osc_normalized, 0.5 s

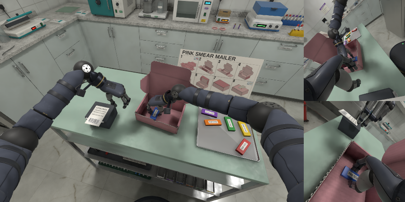R 583 -17 890, 0 0 -100, 39 92 0, 29, tips 16 24 124, 24 68 126, 7 68 125, -11 43 56, -22 42 51. L 552 158 999, -1 -5 -100, 7 100 -5, 30, tips 15 -24 124, 24 -69 125, 6 -69 125, -10 -40 66, -21 -39 59. Base. Head 0 49. Camera 128 0 1515, 66 0 -75, 0 -100 0

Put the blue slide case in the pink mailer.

[-0.003, 0.008, -0.003, 0.000, 0.000, 0.000, 0.28, -0.011, -0.130, 0.027, 0.006, 0.078, 0.015, 0.006, 0.069, 0.019, 0.000, 0.000, 0.000, 0.000, 0.000, 0.000, 0.000, 0.000, 0.000, 0.000, 0.000, 0.000, 0.37, 0.000, 0.000, 0.000, 0.000, 0.000, 0.000, 0.000, 0.000, 0.000, 0.000, 0.000, 0.000, 0.000, 0.000, 0.000, 0.000, 0.000, 0.000, 0.000, 0.000]
